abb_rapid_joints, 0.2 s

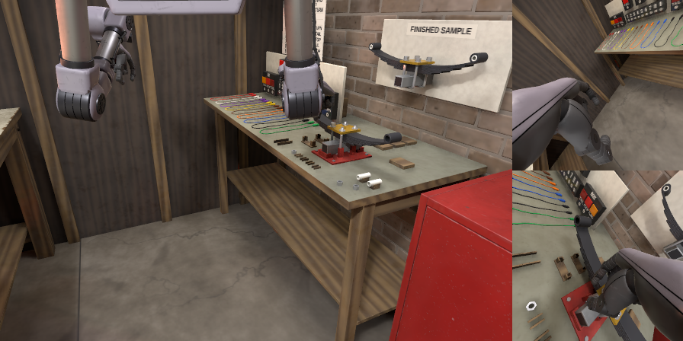R joints 2 6 97 -19 -74 37, 466 -378 1009, -8 -6 -100, 80 -60 -2, 12, tips 15 27 124, 22 65 126, 5 43 74, -11 40 66, -27 38 60. L joints 1 10 129 8 -93 6, 441 300 1143, 0 0 -100, -100 1 0, 38, tips 15 -10 115, 24 -82 117, 5 -43 74, -11 -40 66, -27 -38 59. Torso joints 758. Base. Camera -770 -140 1353, 91 -1 -41, -1 -100 -1
T_ROB_R: MoveAbsJ [2.0,6.1,97.5,-19.5,-73.9,37.2], vmax, fine, tool0;
T_ROB_R: g_MoveTo 12.2;
T_ROB_R: Set_thumb [14.8,27.0,124.0];
T_ROB_R: Set_index [22.1,65.2,125.7];
T_ROB_R: Set_middle [5.0,43.2,74.2];
T_ROB_R: Set_ring [-11.3,39.9,66.1];
T_ROB_R: Set_little [-27.1,37.8,59.5];
T_ROB_L: MoveAbsJ [0.8,10.1,129.2,8.3,-92.5,6.0], vmax, fine, tool0;
T_ROB_L: g_MoveTo 37.9;
T_ROB_L: Set_thumb [15.5,-10.0,114.9];
T_ROB_L: Set_index [24.0,-82.4,116.7];
T_ROB_L: Set_middle [5.0,-43.3,73.9];
T_ROB_L: Set_ring [-11.3,-40.1,65.9];
T_ROB_L: Set_little [-27.1,-37.9,59.0];
Set_torso [757.7];
Set_base [0.0,0.0,0.0];

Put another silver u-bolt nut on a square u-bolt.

T_ROB_R: MoveAbsJ [-1.1,9.2,102.5,-5.4,-68.9,18.9], vmax, fine, tool0;
T_ROB_R: g_MoveTo 12.3;
T_ROB_R: Set_thumb [14.5,27.3,124.0];
T_ROB_R: Set_index [22.0,65.7,125.7];
T_ROB_R: Set_middle [5.0,43.2,74.3];
T_ROB_R: Set_ring [-11.4,40.0,65.3];
T_ROB_R: Set_little [-27.2,37.8,59.1];
T_ROB_L: MoveAbsJ [0.8,10.0,129.2,8.2,-92.5,6.0], vmax, fine, tool0;
T_ROB_L: g_MoveTo 37.6;
T_ROB_L: Set_thumb [15.5,-9.9,114.9];
T_ROB_L: Set_index [23.7,-82.4,116.7];
T_ROB_L: Set_middle [5.0,-43.1,74.0];
T_ROB_L: Set_ring [-11.4,-40.0,65.9];
T_ROB_L: Set_little [-27.4,-37.8,58.8];
Set_base [-0.1,-0.2,0.0];
